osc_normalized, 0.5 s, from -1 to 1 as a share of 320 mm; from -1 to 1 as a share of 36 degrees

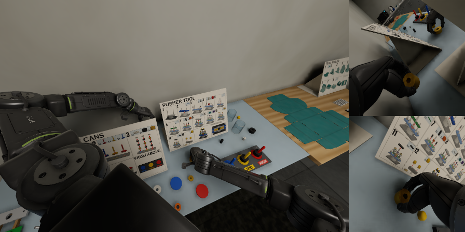R 408 123 21, 0 0 -100, 82 58 0, 34, tips 13 15 105, 20 62 105, 5 61 106, -8 34 55, -18 33 50. L 398 441 131, 0 0 -100, -77 64 0, 31, tips 12 -16 104, 20 -59 105, 5 -59 105, -9 -35 48, -18 -35 43. Base. Head 35 46. Camera 119 49 656, 57 40 -72, 57 -82 0

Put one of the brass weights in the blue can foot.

[0.000, 0.000, 0.002, 0.000, 0.000, 0.000, 0.59, 0.004, 0.048, -0.010, -0.004, -0.025, -0.003, 0.000, -0.020, -0.007, 0.000, 0.000, -0.010, 0.003, 0.000, -0.011, -0.025, -0.092, 0.300, -0.041, 0.005, -0.011, 0.60, 0.000, 0.000, 0.000, 0.000, 0.000, 0.000, 0.000, 0.000, 0.000, 0.000, 0.000, 0.000, 0.000, 0.000, 0.000, 0.000, 0.000, 0.000, 0.000, 0.000]
